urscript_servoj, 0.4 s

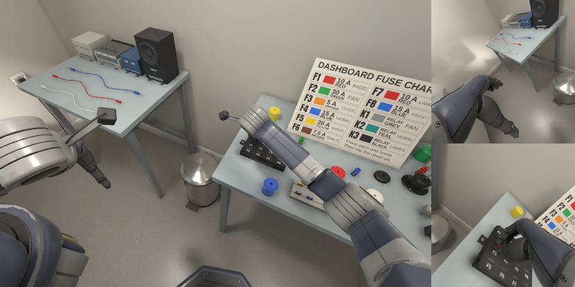R joints 7 54 -62 68 11 -81 62, 616 -47 54, 2 -4 -100, 97 -24 3, 0, tips 16 39 124, 25 54 126, 7 53 125, -10 43 56, -22 42 51. L joints 92 85 -67 144 66 -111 97, 303 337 233, 8 -5 -100, -58 -82 0, 96, tips 15 12 123, 21 -106 124, 4 -106 125, -13 -107 122, -28 -104 102. Torso joints 569. Base. Camera 108 14 625, 62 11 -77, 17 -99 0
servoj([0.1283, 0.9428, -1.0854, 1.1930, 0.1970, -1.4153, 1.0852]) # right
rq_move(255) # right
set_thumb([0.016, 0.039, 0.124]) # right
set_index([0.025, 0.054, 0.126]) # right
set_middle([0.007, 0.053, 0.125]) # right
set_ring([-0.010, 0.043, 0.056]) # right
set_little([-0.022, 0.042, 0.051]) # right
servoj([1.6008, 1.4810, -1.1742, 2.5219, 1.1548, -1.9293, 1.6994]) # left
rq_move(0) # left
set_thumb([0.015, 0.012, 0.123]) # left
set_index([0.021, -0.106, 0.124]) # left
set_middle([0.004, -0.106, 0.125]) # left
set_ring([-0.013, -0.107, 0.122]) # left
set_little([-0.028, -0.104, 0.102]) # left
set_torso([0.569])
set_base([0.000, 0.000, 0.0000])

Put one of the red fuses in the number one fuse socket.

servoj([0.1278, 0.9227, -1.0912, 1.1750, 0.1827, -1.3874, 1.0930]) # right
set_thumb([0.018, 0.060, 0.116]) # right
set_index([0.022, 0.044, 0.122]) # right
set_middle([0.006, 0.043, 0.120]) # right
set_ring([-0.011, 0.042, 0.056]) # right
set_little([-0.021, 0.041, 0.051]) # right
servoj([1.5963, 1.4821, -1.1769, 2.5190, 1.1531, -1.9295, 1.7012]) # left
